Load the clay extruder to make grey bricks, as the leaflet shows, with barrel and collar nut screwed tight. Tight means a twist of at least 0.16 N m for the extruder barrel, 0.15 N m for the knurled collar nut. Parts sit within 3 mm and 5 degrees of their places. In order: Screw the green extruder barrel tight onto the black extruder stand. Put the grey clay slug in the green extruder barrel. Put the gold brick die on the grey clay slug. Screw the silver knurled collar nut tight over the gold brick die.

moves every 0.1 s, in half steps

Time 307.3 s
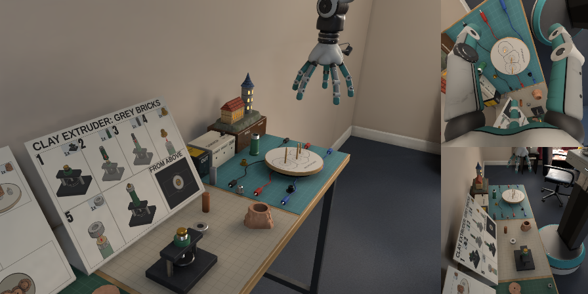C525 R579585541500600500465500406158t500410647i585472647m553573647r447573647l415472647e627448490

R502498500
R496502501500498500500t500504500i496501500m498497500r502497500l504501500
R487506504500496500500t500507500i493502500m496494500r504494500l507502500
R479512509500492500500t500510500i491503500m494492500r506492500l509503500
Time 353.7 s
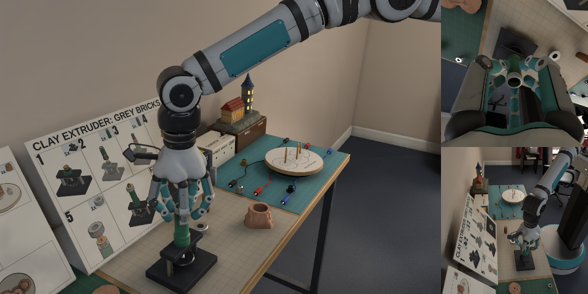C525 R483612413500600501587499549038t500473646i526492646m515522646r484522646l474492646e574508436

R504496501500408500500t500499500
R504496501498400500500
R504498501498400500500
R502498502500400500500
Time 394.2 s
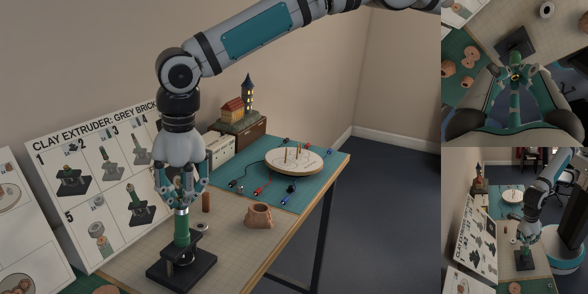C525 R482604413500600500589500454011t500487646i514495647m508512647r492511647l487496647e575503436

R504500501m494491494r507488492l514503492
R504500501
hold
hold
R504500503
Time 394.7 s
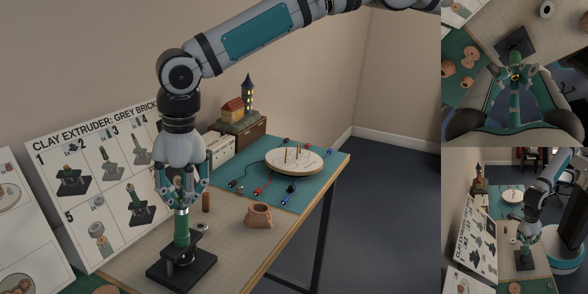C525 R483604413500600500589500454011t500487646i514496647m508512647r492511647l487496647e575503436

hold
hold
hold
Rt500504498i492502496m497495497r504494496l507502496
Rt500499500i499500500m500499500r500499500l501500500
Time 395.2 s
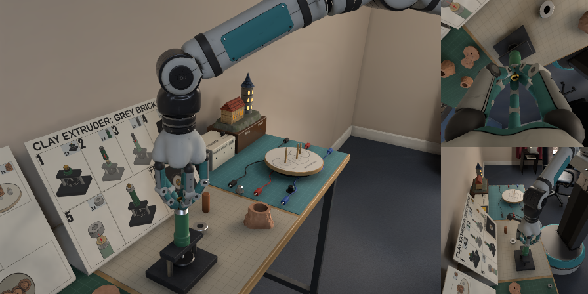C525 R483604413500600500589500454011t500487646i514496647m508512646r492511647l487496647e575503436

Ri501500500m500501500r500501500l499500500
Rm501501500r499501500
Rt500500499i502500500m501501500r499501500l499500500
Rt500499500i502499500m501501500r499501500l499499500
Rt500495500i505498500m504504500r497504500l495498500
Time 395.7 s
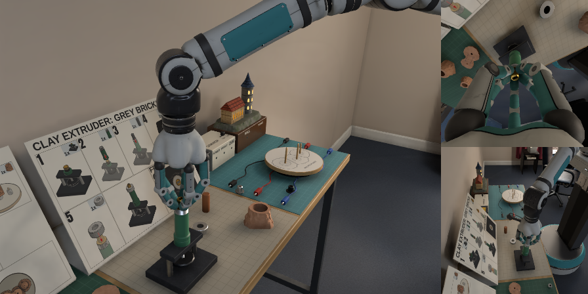C525 R483605413500600500589500454016t500485646i517495648m509513647r490513647l486495648e575503436

Rt500492500i507497499m506508500r496506499l492497499
Rt500489500i509497499m507509500r494508499l489497499
Rt500489500i510497499m507509500r494509499l489497499
Rt500489500i510497500m507509500r493510500l488497500
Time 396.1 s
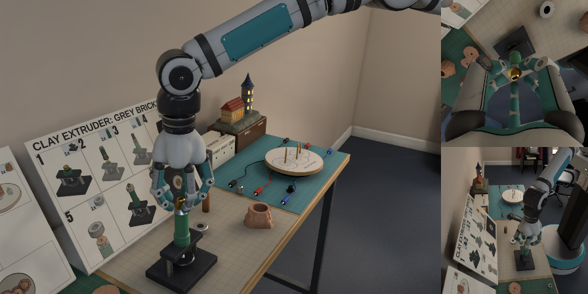C525 R483605413500600500589500454036t500474646i525492646m516522646r485520646l476492646e575503436

Rt500489500i511496500m507509500r493510500l489496500
Rt500492500l491497500
hold
hold
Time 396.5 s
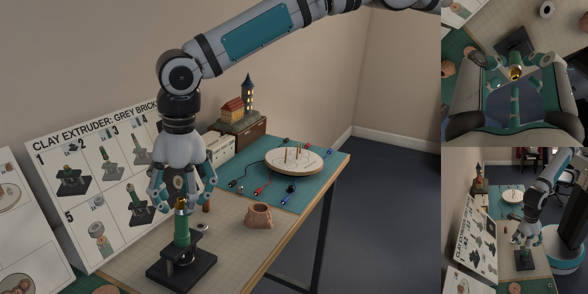C525 R483605413500600500589500454059t500462646i535488646m522530646r478530646l464488646e575503436

hold
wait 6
R504494501
R504490501
R502484500
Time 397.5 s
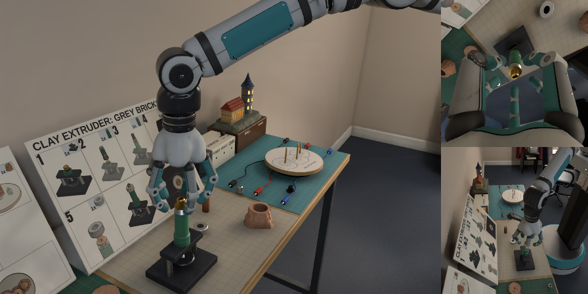C525 R483603413500600500589500454059t500462646i536488646m523531646r478530646l464488646e575502436

R502478500
R502474500
R502474500
R502474500
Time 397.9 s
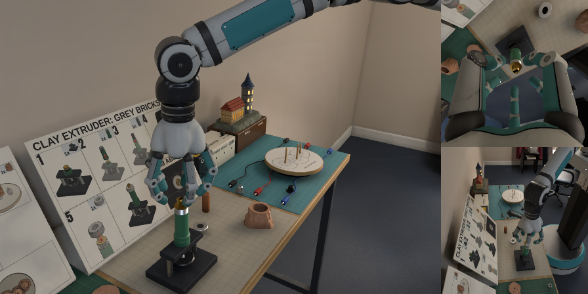C525 R482599412500600500589500454059t500462646i536488646m523531646r478530646l464488646e576500436

R502476502
R504482503
hold
hold
hold
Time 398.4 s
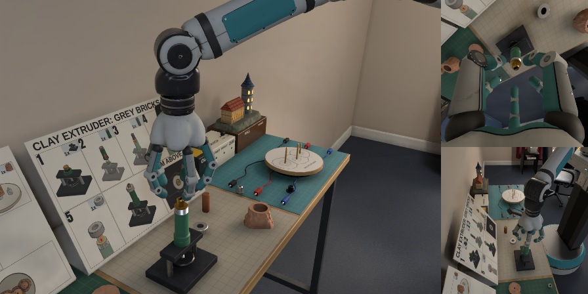C525 R482596412500600500589500454059t500462646i536488646m523531646r478530646l464488646e576499436

R507498511
R509498523500498500500
R513498536500496500500
R516498545500494500500
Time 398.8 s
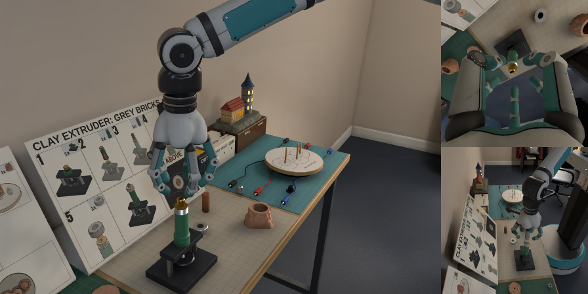C525 R483596417500600500589500455059t500462646i536488646m523531646r478530646l464488646e577496438

R518500559500492500500
R516500569500492500500
R518498571500490500500
R518500571500490500500
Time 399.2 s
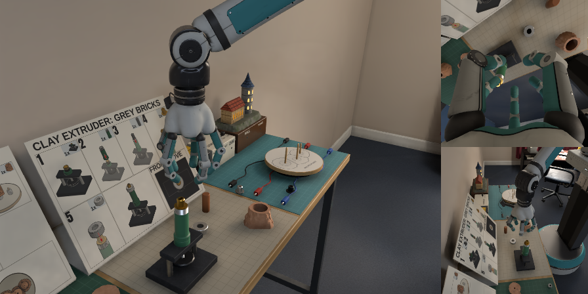C525 R487597431500600500592500461059t500462646i536488646m523531646r478530646l464488646e578489445

R517512567500490500500
R518528561500490500500
R514544546502492500500
R512558532502492500500
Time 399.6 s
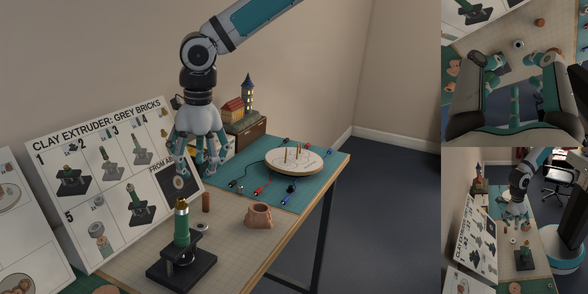C525 R489601443500600500594500467059t500462646i536488646m523531646r478530646l464488646e578488451

R507566521500492500500
R506568515500494500500
R507568509500496500500
R507568507500496502500
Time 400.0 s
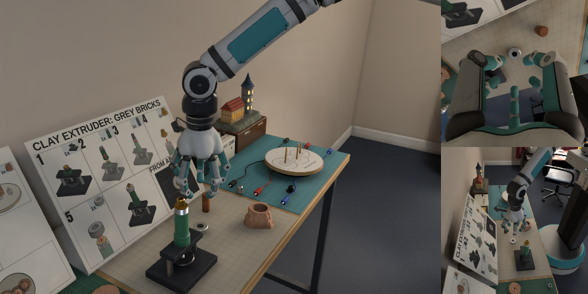C525 R491618447501600500596499472059t500462646i536488646m523531646r478530646l464488646e574497452

R505560505
R504548503500498502500
R502534500
R502522502
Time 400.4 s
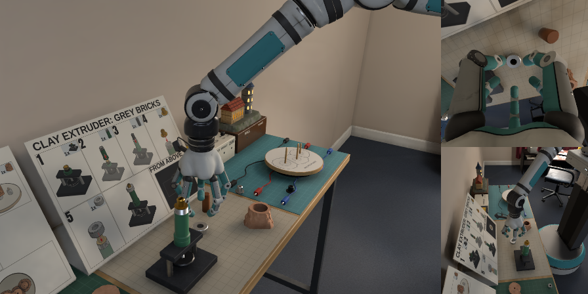C525 R491629448500600500597500474059t500462646i536488646m523531646r478530646l464488646e572505452

R502510502
R504502501
hold
hold
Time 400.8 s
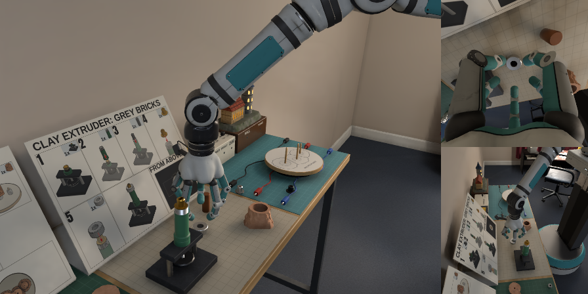C525 R491632447500600500597500474059t500462646i536488646m523531646r478530646l464488646e572506452

R502500500t500501500i499501500m499499500r500499500l501500500
R502504500t500505500i496502500m497497500r502497500l504501500
R500510500
R500512500t500501500i499500500m499499500r501500500l501500500
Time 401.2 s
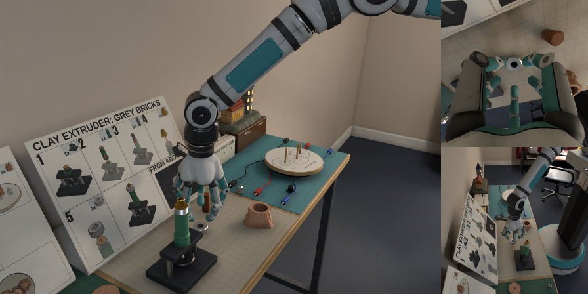C525 R491633447500600500597500474053t500466646i533490646m521529646r479528646l466489646e572507452

R502516500t500503499i495501499m497496499r503496499l505502499
R504520501t500501500i499500500m500499500r500500501l501500500
R504522501t500501500i498500500m499499500r500499500l501501500
R502522500t500504499i495502498m497495498r503496498l505502498
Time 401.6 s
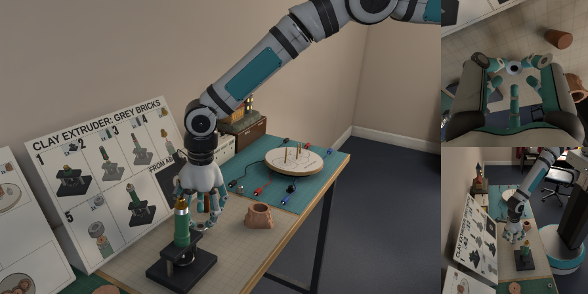C525 R491637447500600500597500474049t500468646i531490646m519527646r481527646l469490646e571511452

R502520502t500499500i501500500m500500501r500500501l500500501
R502520502r500501501
R502518502
R502514500m501501500
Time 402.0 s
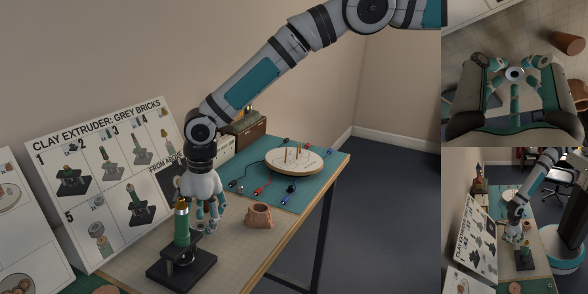C525 R490643447500600500597500474049t500467646i531490646m519526647r481526647l469490647e570516452

R504510501
R502504500
R502500500
hold
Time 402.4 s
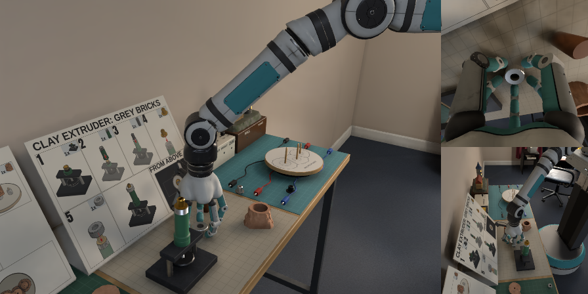C525 R490645447500600500597500474050t500467646i531490646m520527646r481527647l469490647e570517452

hold
R504498501
R504500501
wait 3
Rt500502501i498501501m498498500r502497500l504501500
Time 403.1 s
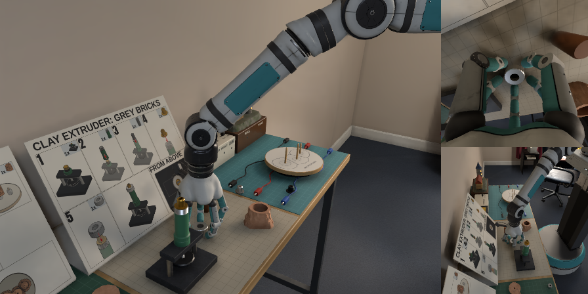C525 R491645447500600500597500474050t500467646i531490646m520527646r481527647l469490647e570518452

Rt500504501i496501501m497496500r503496500l505502500
Rt500505500i496501500r503495500l506502500
Rt500506500i494502500m497496500r503495500l506502500
Rt500506500i495502500m497496500r503495500l506502500
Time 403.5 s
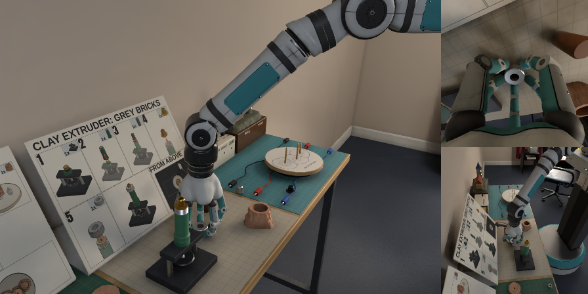C525 R491645447500600500597500474039t500472647i527491647m517523647r484522647l475492647e570518452

Rt500505500i495502500m497496500r503496500l506502500
Rt500501499i499500499m499498500r501499499l501500499
Rt500505497i492502496m496494497r505494496l508502496
Rt500510495i485504493m492489493r509488493l515505492
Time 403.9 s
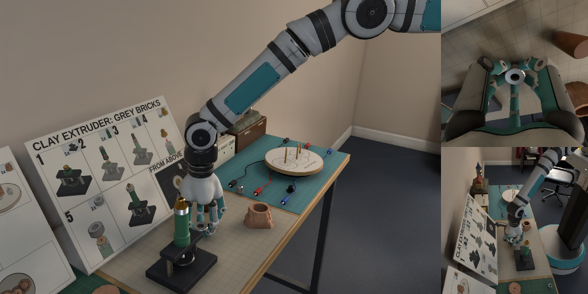C525 R491645447500600500597500474035t500475647i525492647m515521647r486520647l477492647e570518452

Rt500514493i481506490m489485490r511484490l519506489
Rt500513494l518506490
hold
hold
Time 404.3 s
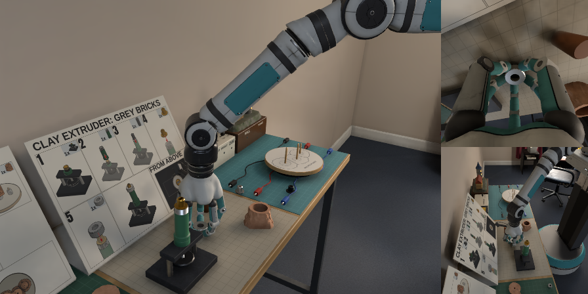C525 R491645447500600500597500474032t500476646i524492646m515520646r486519646l478493646e570518452

R504486501
R504472501500498500500
R502456500
R504446503
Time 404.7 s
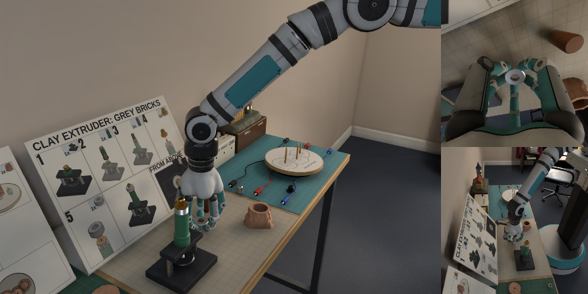C525 R491641447500600500597500475032t500476646i524492646m515520646r486519646l478493646e571513452

R502432502500498500500
R502422502500496500500
R502416498
R505414495500496498500
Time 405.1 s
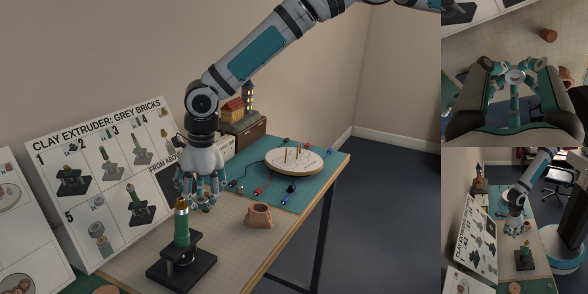C525 R491624447499600500597501477032t500476646i524492646m515520646r486519646l478493646e573500452

R503416492500494498500
R501416492500494500500
R498416488500494500500
R499416482500494498500
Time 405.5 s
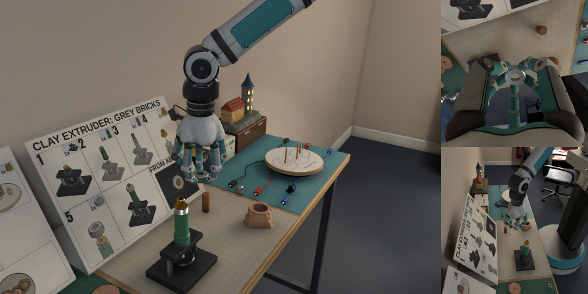C525 R490606445500600500598501481032t500476646i524492646m515520646r486519646l478493646e577489451

R496420471500492498500
R493428461500490500500
R490446444500492500500
R484464429500492500500
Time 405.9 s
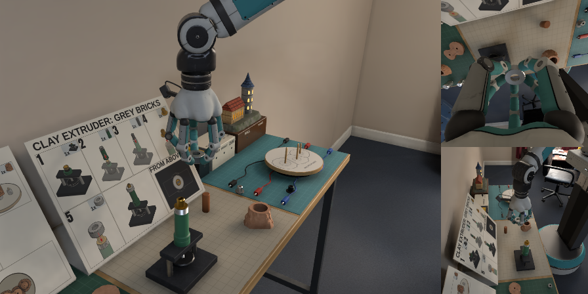C525 R488591436500600500599500487032t500476646i524492646m515520646r486519646l478493646e580484447

R485484421500492500500
R487494421498492500500
R487496434498494500500
R489496448500496500500m490485491r511486491l517507491
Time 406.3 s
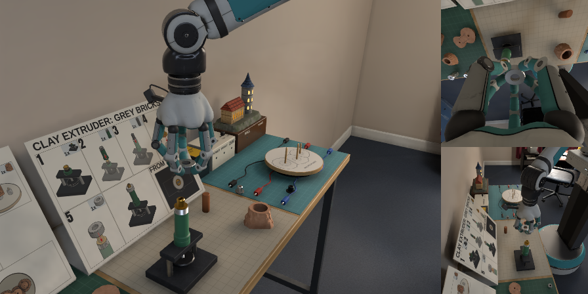C525 R485589420500600500600500493032t500476646i524492646m515520646r486519646l478493646e578490439

R493496461500496500500
R498498471
R500498486
hold
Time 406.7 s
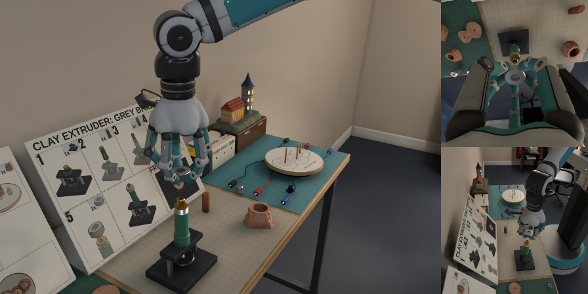C525 R483589412501600501600499495032t500476646i524492646m515520646r486519646l478493646e577495436

hold
hold
hold
R503502505
R501510504
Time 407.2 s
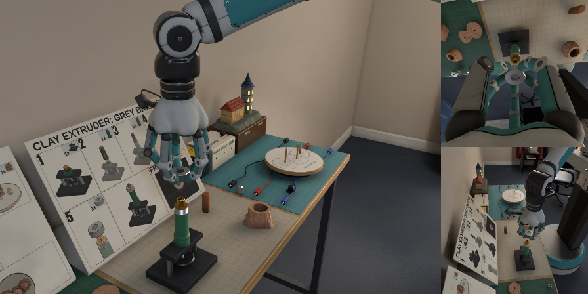C525 R483589412500600500600500495032t500476646i524492646m515520646r486519646l478493646e577495436

R501518504
R503522505
R504526503
R504526503
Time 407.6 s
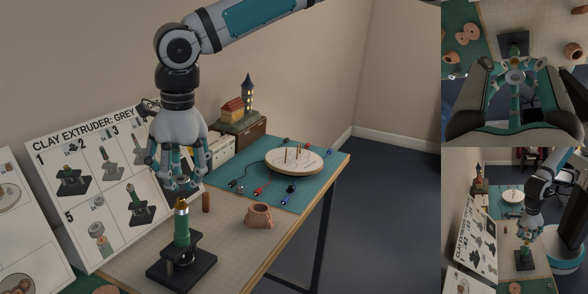C525 R483595413501600500600499495032t500476646i524492646m515520646r486519646l478493646e576498436

R504524501500500502500
R504522503
R506520503
R504516503
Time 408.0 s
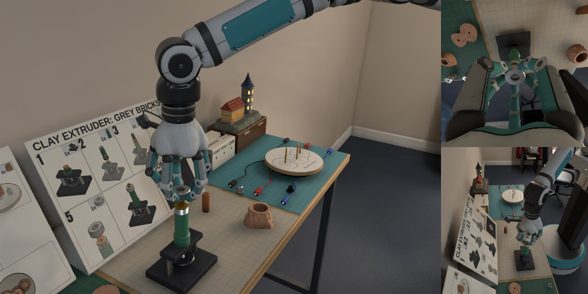C525 R483600413500600500600500495032t500476646i524492646m515520646r486519646l478493646e576500436

R504512501
R504510501
R504506501
R502502502
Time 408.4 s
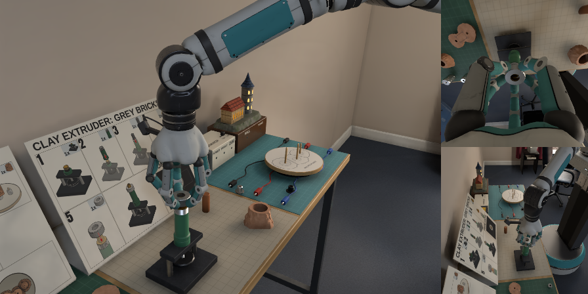C525 R483603413500600500600500495032t500476646i524492646m515520646r486519646l478493646e575502436

R502500502
hold
hold
Ri483507491m489486491r510485491l517506491
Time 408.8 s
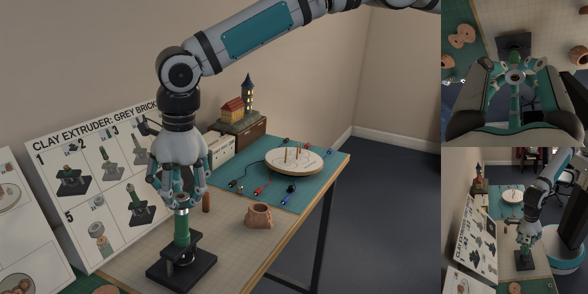C525 R483603413500600500600500495032t500476646i524492646m515520646r486519646l478493646e575502436

R504496501
R506496499
hold
R504498501
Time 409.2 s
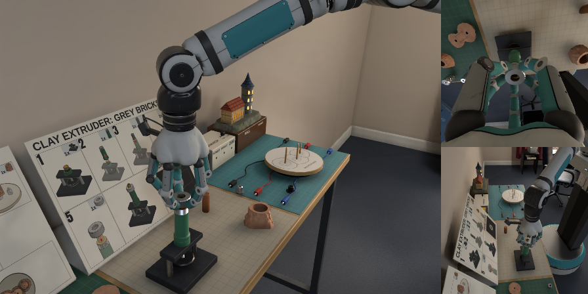C525 R483603413500600500600500495032t500476646i524493646m514520646r486519646l478493646e575502436

hold
R504498501
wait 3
R504498503
R504500503
Ri482505491m490484491r511486491l517507491
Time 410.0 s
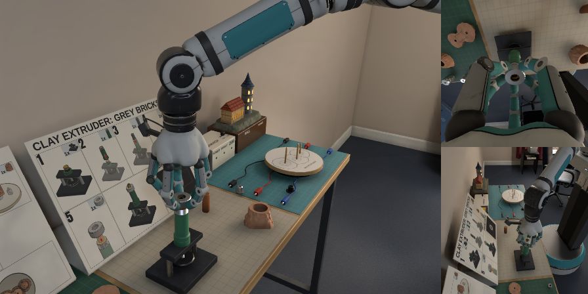C525 R483604413500600500600500495032t500476646i524493646m514520646r486519646l478493646e575502436

R502500500
R504502501
R504502503
R504500503
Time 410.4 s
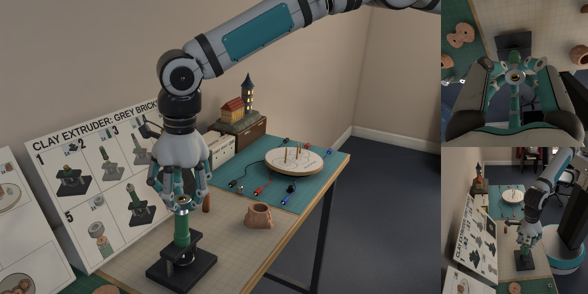C525 R483605413500600500600500495032t500476646i524492646m515520646r486519646l478493646e575503436

R504500503
R502502500
R502502500
R504502501
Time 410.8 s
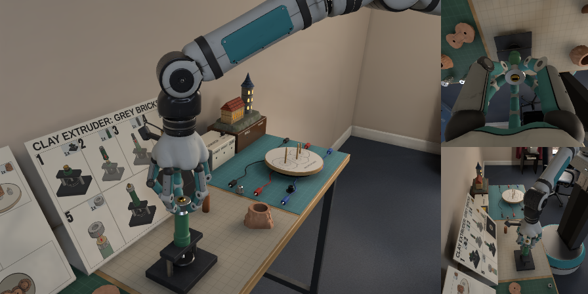C525 R483606413500600500600500495032t500476646i524492646m515520646r486519646l478493646e575503436

hold
R504500503
R502500502
hold
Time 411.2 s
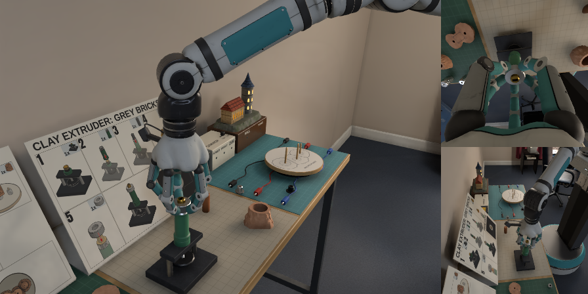C525 R483606413500600500600500495032t500476646i524492646m515520646r486519646l478493646e575504436

hold
R504498501i483507491m488485490r510485491
hold
R504500503500506500500
R504500503500516500500
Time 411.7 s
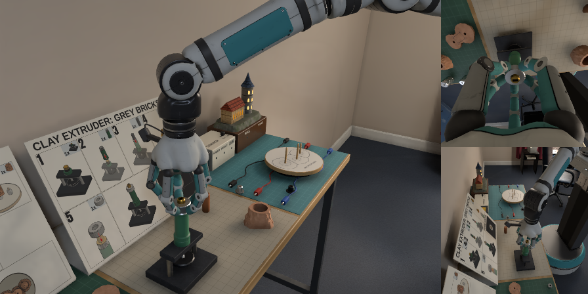C525 R483606413500600500600500493032t500476646i524493646m514520646r486519646l478493646e575504436

R504500503500524500500
R504502503500530500500
R504502503500534500500
R504502503500536500500
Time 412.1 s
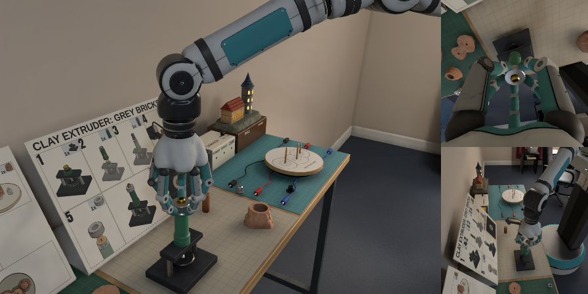C525 R483607413500600500596500472032t500476646i524493646m514520646r486519646l478493646e575504436

R504502503500536500500
R504502503500536500500
R504502503500536500500
R504502503500538500500
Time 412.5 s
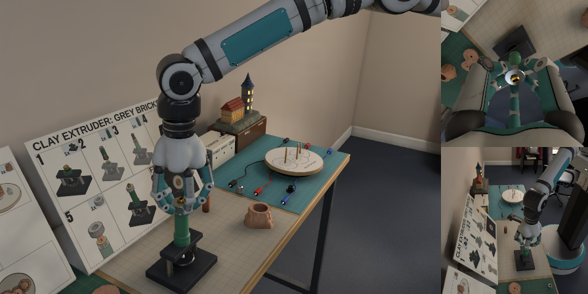C525 R483607413500600500586500450032t500476646i524493646m514520646r486519646l478493646e575504436

R504502503500538500500
R504502503500536500500
R504502503500536500500
R504502503500536500500
